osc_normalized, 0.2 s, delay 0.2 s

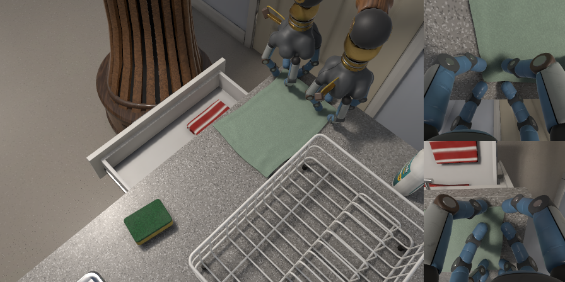R 504 502 314, 2 1 -100, 3 100 1, 40, tips 0 -29 179, 30 0 179, 0 30 179, -31 1 179. L 623 611 314, 0 0 -100, -3 -100 0, 41, tips 0 30 179, 31 0 179, 0 -31 179, -31 0 179. Camera 1208 285 1155, -49 0 -87, -2 100 1

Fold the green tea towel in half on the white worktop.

[0.005, 0.004, -0.020, 0.013, -0.013, 0.001, 0.75, 0.000, 0.021, 0.000, -0.024, 0.000, 0.001, 0.000, -0.024, 0.001, 0.021, 0.000, 0.001, -0.005, -0.004, 0.000, 0.000, 0.000, 0.000, 0.72, 0.000, -0.019, -0.001, -0.015, 0.000, 0.000, 0.000, 0.019, 0.001, 0.019, 0.000, 0.001]
